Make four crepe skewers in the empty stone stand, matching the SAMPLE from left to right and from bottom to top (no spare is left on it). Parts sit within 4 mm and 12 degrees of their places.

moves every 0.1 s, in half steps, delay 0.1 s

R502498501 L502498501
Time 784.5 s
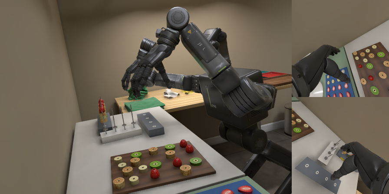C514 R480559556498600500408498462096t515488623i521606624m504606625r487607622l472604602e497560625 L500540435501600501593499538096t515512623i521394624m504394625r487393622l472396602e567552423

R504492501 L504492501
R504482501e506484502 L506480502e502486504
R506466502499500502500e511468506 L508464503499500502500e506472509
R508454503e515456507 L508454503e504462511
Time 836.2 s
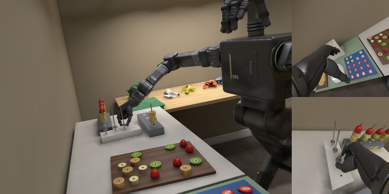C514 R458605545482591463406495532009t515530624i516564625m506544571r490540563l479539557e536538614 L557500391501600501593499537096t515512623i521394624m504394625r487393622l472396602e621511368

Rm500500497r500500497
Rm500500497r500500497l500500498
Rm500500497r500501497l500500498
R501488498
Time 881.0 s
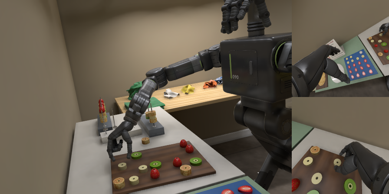C514 R462608456502593463401497487026t515518624i515576625m506544574r490540566l478539560e507551553 L557501390501600501593499537096t515512623i521394624m504394625r487393622l472396602e621511367

R502532501
R500520503t500503500i500498500
R502510504t500509500i500493500
R502504504t500512500i500489500
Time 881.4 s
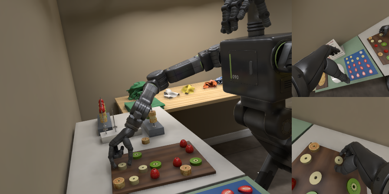C514 R463615456502593463401498488024t515520624i515574625m506544574r490540566l478539560e508555552 L557501390501600501593499537096t515512623i521394624m504394625r487393622l472396602e621511367

Rt500507500i500489500
Rt500499500i500501500
Rt500504499i500497499l500500499
Rt501509497i501493498m500500497r500501498l501500497
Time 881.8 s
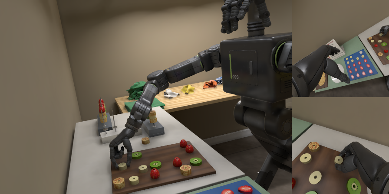C514 R463615456502593463401497488016t515525625i515569625m506544574r490540566l478539560e508555552 L558501390501600501593499537096t515512623i521394624m504394625r487393622l472396602e621511367

Rt501512497i501490498r500500497
Rm500500497r500500497l501501497
R500494503i501489498m500500497r500500497
R501476508m500500497r500500497l500500498
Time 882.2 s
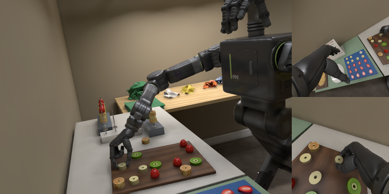C514 R463615456502593463401498488013t515528624i515568625m506544571r490540562l479540556e508555552 L557501390501600501593499537096t515512623i521394624m504394625r487393622l472396602e621511367

R507456518m500500497r500500497l500500498
R513442543500502500500i502489497m500500497r500500497l500500498
R520436566
R524436581m500500497r500501498l500501498
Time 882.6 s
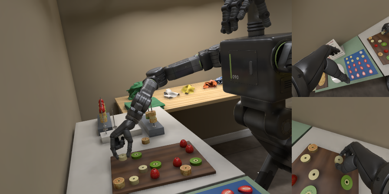C514 R464606462502593463401497489013t515528624i515568625m506544567r490540559l479540554e508551557 L557501390501600501593499537096t515512623i521394624m504394625r487393622l472396602e621511367

R524440587500502497500
R526446591
R526450591500502500500m500501498r499501499l500501499
R527454593500502500500
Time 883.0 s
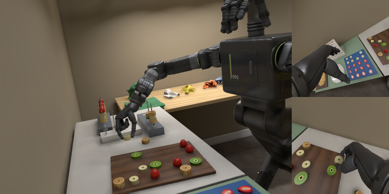C514 R469595478502593462401498490013t515527624i516568625m506544564r491541557l479541552e510545576 L557500390501600501593499537096t515512623i521394624m504394625r487393622l472396602e621511367

R525454595
R526454598501502498500r500501499
R529458597
R529460597500502500500
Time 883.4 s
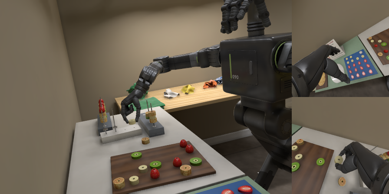C514 R475585501501593463400498492014t515527624i516568625m506545563r490542556l478542551e519539595 L557501390501600501593499537096t515512623i521394624m504394625r487393622l472396602e621511367

R529464597500502500500
R529470597501502498500
R529472597501502498500
R530476599
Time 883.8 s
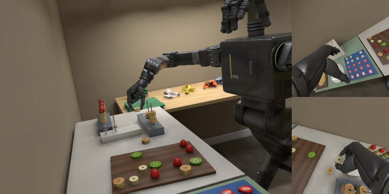C514 R480578519500593463400497493014t515527624i516568625m506545563r490542556l478542551e534535612 L558500391501600501593499537096t515512623i521394624m504394625r487393622l472396602e621511367

R530478599498502499500
R529482597
R528488592501502498500
R524494581
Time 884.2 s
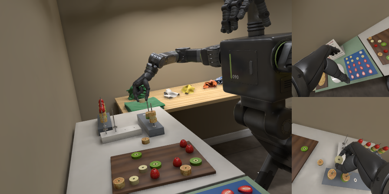C514 R486574540500593462400498495014t515527624i516568625m506545563r490542556l478542551e554532625 L558500391501600501593499537096t515512623i521394624m504394625r487393622l472396602e621511367

R519498567500502500500e571498522
R512500550
R508502532
R503502515
